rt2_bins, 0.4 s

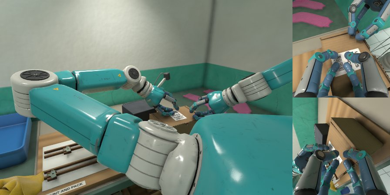R 418 146 119, 37 70 -61, -82 -7 -57, 18, tips 0 -16 123, 14 0 122, 0 16 123, -15 0 123. L 439 229 118, 20 -76 -62, -59 -60 54, 19, tips 0 18 123, 19 0 123, 0 -15 122, -15 0 122. Base. Camera -200 258 415, 92 11 -37, 12 -99 0

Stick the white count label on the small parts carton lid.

0 128 128 126 128 128 128 215 128 128 128 130 128 129 128 129 128 128 128 128 128 128 128 128 128 128 176 128 128 128 128 128 128 128 125 129 124 128 128 128 128 128
